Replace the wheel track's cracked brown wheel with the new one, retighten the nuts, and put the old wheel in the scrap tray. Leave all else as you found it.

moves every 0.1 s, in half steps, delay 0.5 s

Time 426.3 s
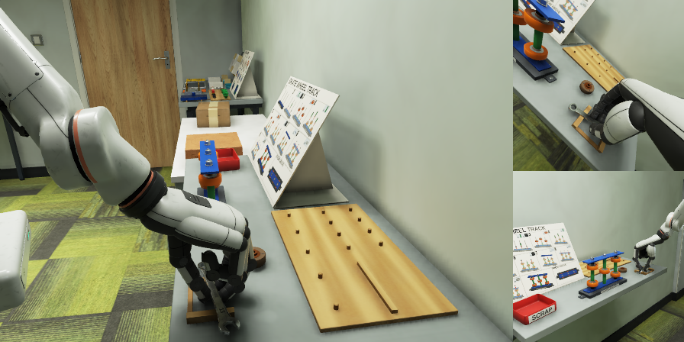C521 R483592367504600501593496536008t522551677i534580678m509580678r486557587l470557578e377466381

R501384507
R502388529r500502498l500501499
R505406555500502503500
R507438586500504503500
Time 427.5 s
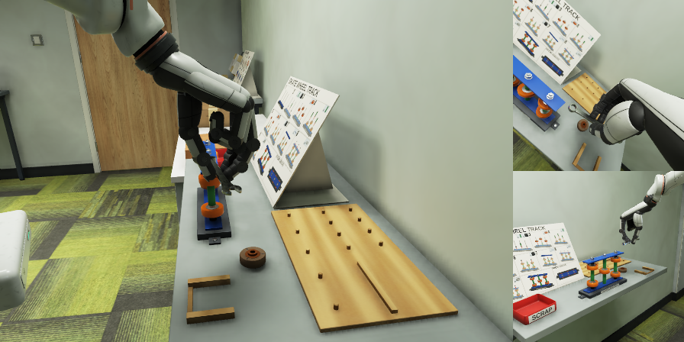C521 R485551395501600499595499531007t522551677i534580678m509580678r486560579l469560572e355462392

R509498625500506500500
R508498623500506500500
R508500623501506502500
R507506622501506502500
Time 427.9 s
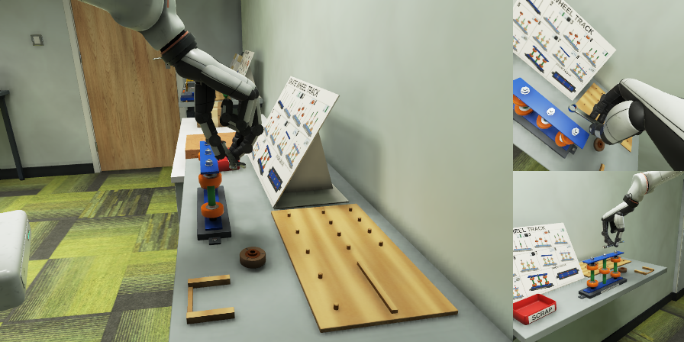C521 R486551423500600498596501527007t522551677i534580678m509580678r486560579l469560572e356462392

R507516616501506502500
R505544598501504502500
R503574569501502502500
R500600538
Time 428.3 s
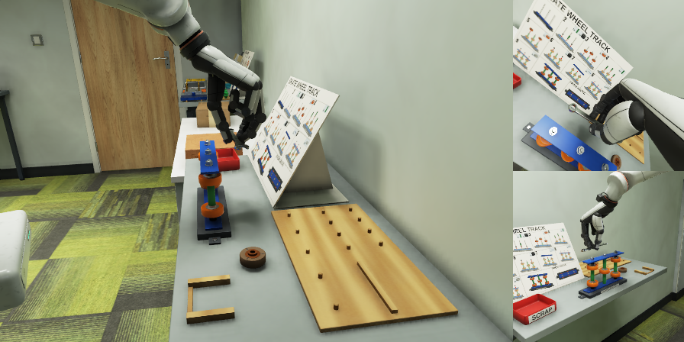C521 R488551451498600497598503522007t522551677i534580678m509580678r486560579l469560572e365463397

R500610513
R497606500
R498590494
R498564494
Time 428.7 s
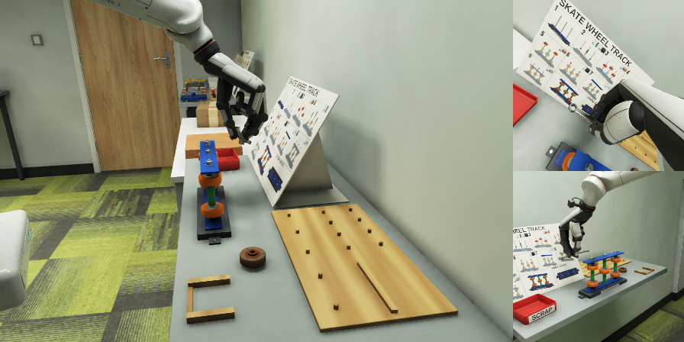C521 R489561476495600496598505518007t522551677i534580678m509580678r486560579l469560572e379468410

R498544494
R498528494
R498522494
R499514496
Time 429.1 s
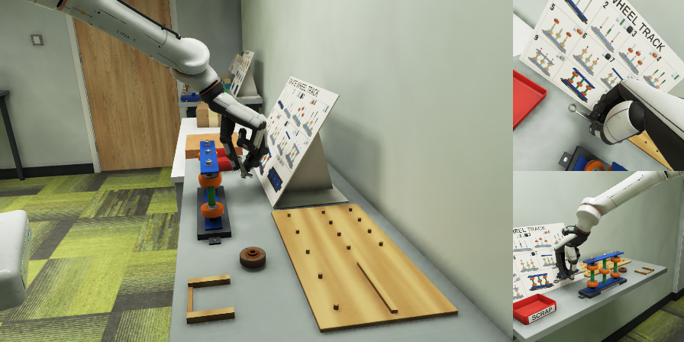C521 R489581479495600497598506518007t522551677i534580678m509580678r486560579l469560572e384471415

hold
Rt504524492i498489496r499501500
hold
Rt503518494i498492497m500492496
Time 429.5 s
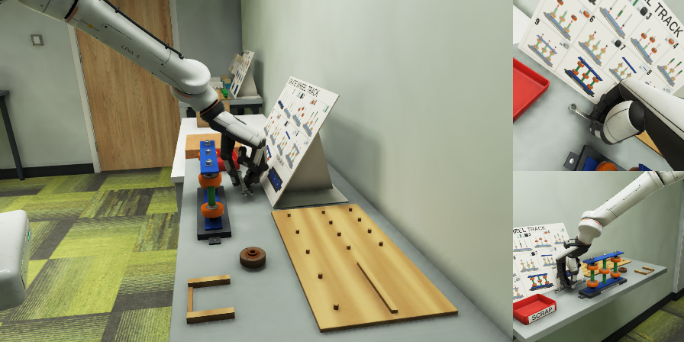C521 R489591478495600497598505518007t522551677i534580678m509580678r486560579l469560572e388473417

R499500498t500506498i499497499m500497499r501500500
Rt499500500i500501500m500501500
Rt500499500i500502500m499502500
Rt500499500i500503500m500502500
Rt500499500i500504501m500502500
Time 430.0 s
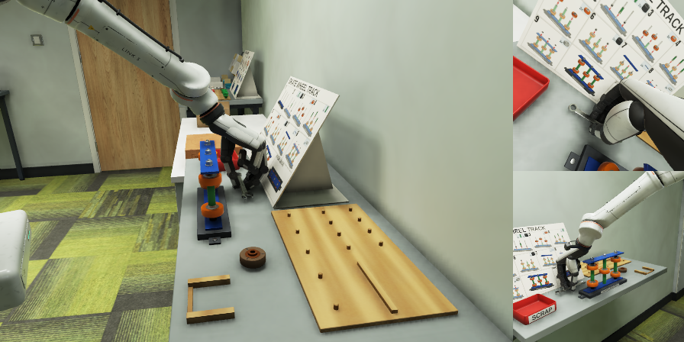C521 R489592478496600498598505518008t522550677i534579678m509580678r485561580l469560572e388473417

Rt500496500i500508501m500505500r499499502l500499502
Rt500491500i500513501m500511500r499498506l500500504
Rt500487499i500518500m500515500r499498504l500498505
Rt500485500i500525500m500517500r500498509l501497508
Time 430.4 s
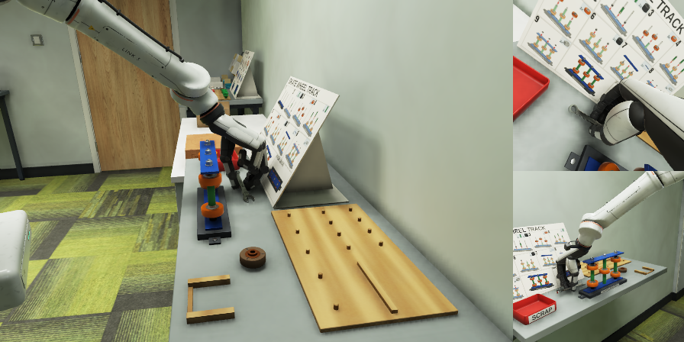C521 R489592478496600498598505518012t521547677i533579677m509582678r487561580l469560572e388473417

Rt500489500i500525500m500512500
Ri500521499m500508500r500499506l501498504
Ri501514500m500505500r500500503l501500502
Ri501507500m500504500r500500502l501500502
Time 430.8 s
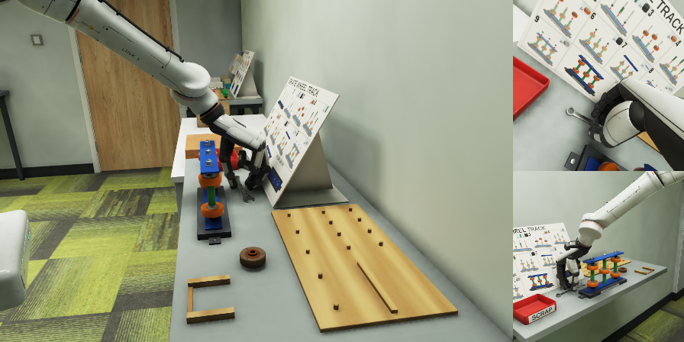C521 R489592478496600498598505518026t521541677i533587677m509591678r486559584l469559575e388473417

R499500498i501501501
Ri501498501r500500501
R499494498i501496501
R499478498i501494501
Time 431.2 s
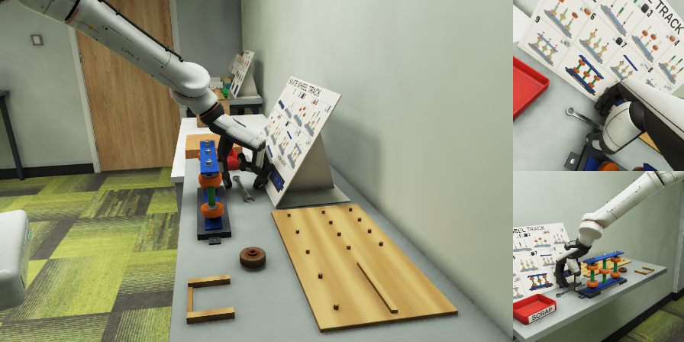C521 R489592478496600498598504518060t521528677i533614676m509604678r486557592l469555583e388473417

R499458498i500493501m500499501
R499442498i500494500m500498500
R499432498i499495500
R500416500
R502400499i500499500m500499500
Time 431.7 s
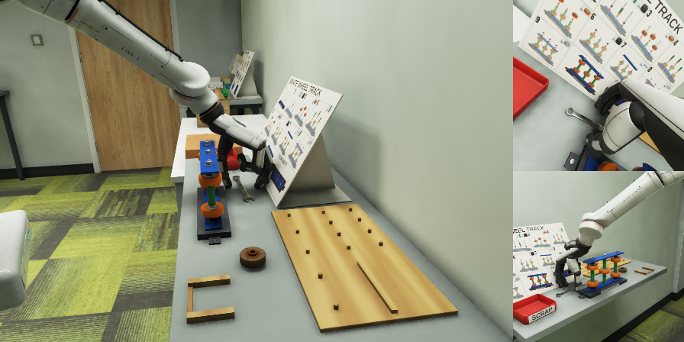C521 R489592478496600497598504518062t521528677i534614677m509607678r486557594l470556584e388473417

R499404498
R501420494
R502446480500498500500
R502470458500496500500
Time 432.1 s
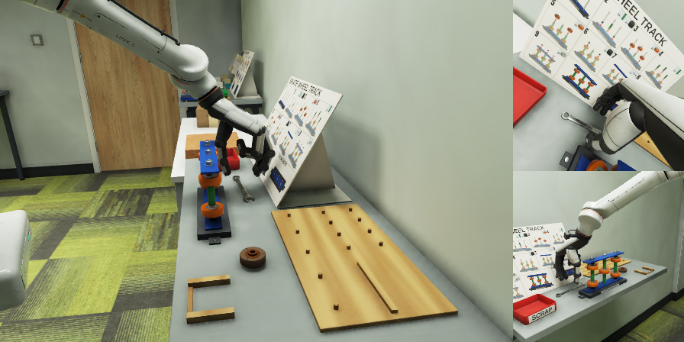C521 R489578478496600498598504518057t521528677i534606678m509606678r486557594l470556584e383470413

R506488429500494500500
R508494407500490500500
R509498389503488500500
R509498379503488500500
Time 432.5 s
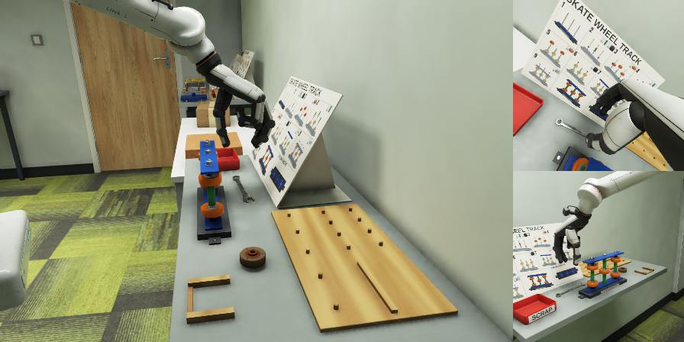C521 R490559477496600498598504518056t521528677i534605678m509605678r486557594l470556584e378468410

R511498377502488499500
R509498376500488500500
R509498376500488500500
R511500377500488500500
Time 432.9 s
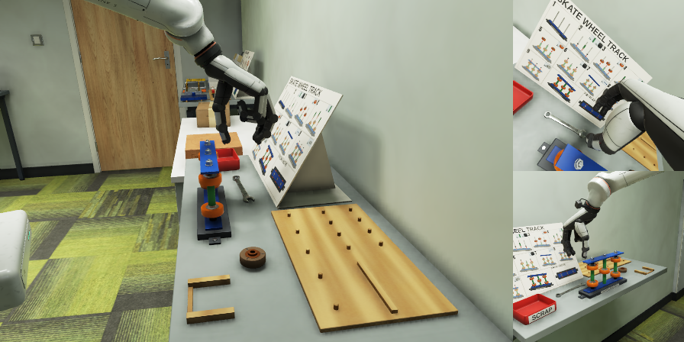C521 R491557464497600497597504523056t521528677i534605678m509605678r486557594l470556584e375466404

R511500377500488500500
R510500380500488500500
R509498389500488500500
R508500397500490500500
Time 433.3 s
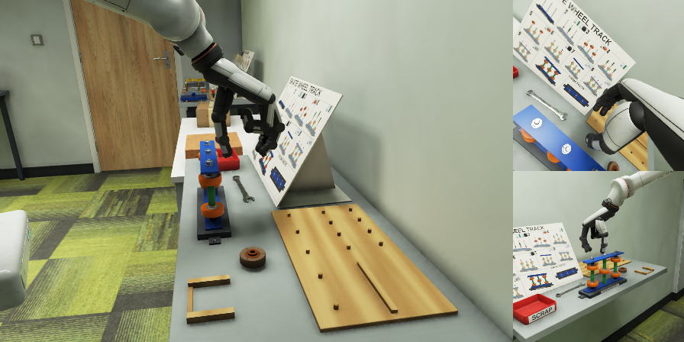C521 R494557437497600499595503532056t521528677i534605678m509605678r486557594l470556584e370464397

R507506418500492500500
R504516441499494498500
R501538472
R498564491498500501500
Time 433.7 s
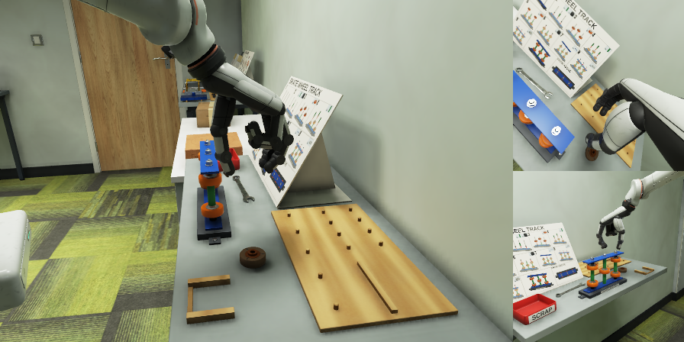C521 R497557407498600500591502542056t521528677i534605678m509605678r486557594l470556584e371464391

R497584500
R497592500
R496582501
R497562502499500498500
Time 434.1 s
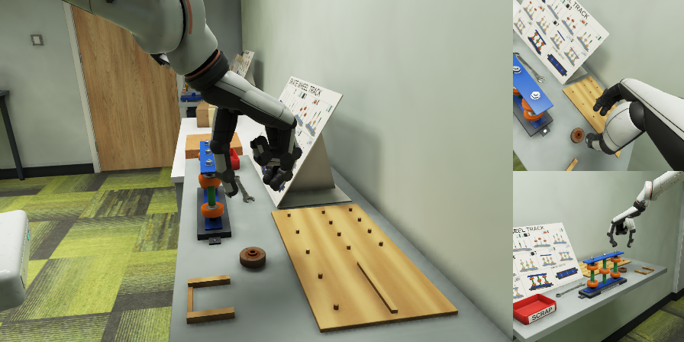C521 R498558392499600500588501547056t521528677i534605678m509605678r486557594l470556584e375465388

R498532501
hold
hold
hold
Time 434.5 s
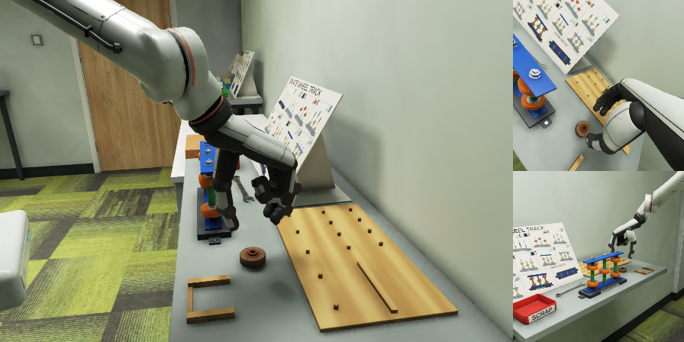C521 R498575391498600500588502547056t521528677i534605678m509605678r486557594l470556584e381467387

hold
R498516501
R497534500
R497538500
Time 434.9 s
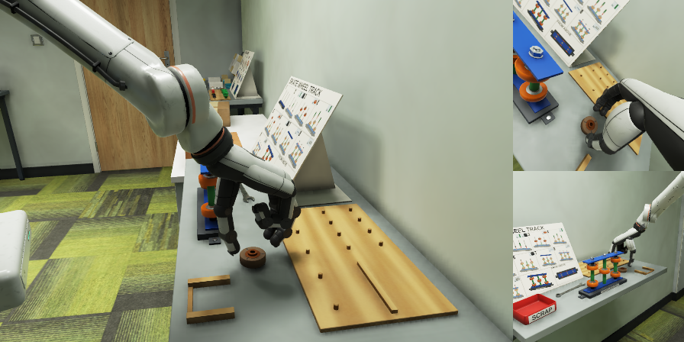C521 R498584391498600499588502547056t521528677i534605678m509605678r486557594l470556584e385468386

R497526500
R497514500
hold
hold
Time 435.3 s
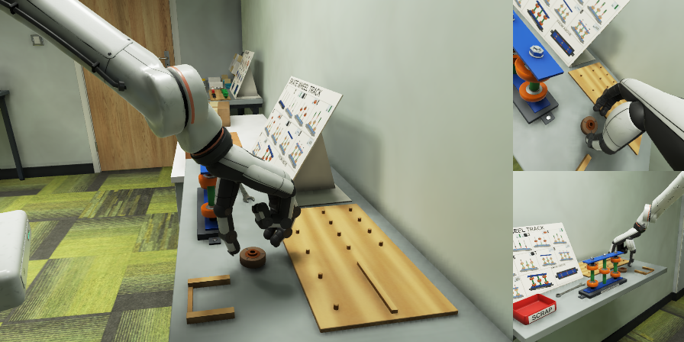C521 R498585391499600499588502548056t521528677i534605678m509605678r486557594l470556584e385468386

R498498501t501504499i500498500m500497500
Rt501506499i500495500m500495500
Rt500505500m500495500
Rt500503500i500495500m500495500
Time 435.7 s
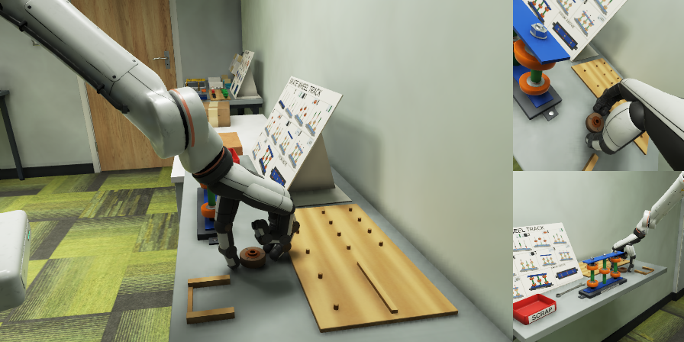C521 R498592391498600499588502547056t521528677i534605678m509605678r486557594l470556584e388470386

Rt500503500i500495500m500495500
Rt500504500m500495500
Rt500499500i499500500m500499500
Rt500505499i499498500m500498499r500500499l500500499
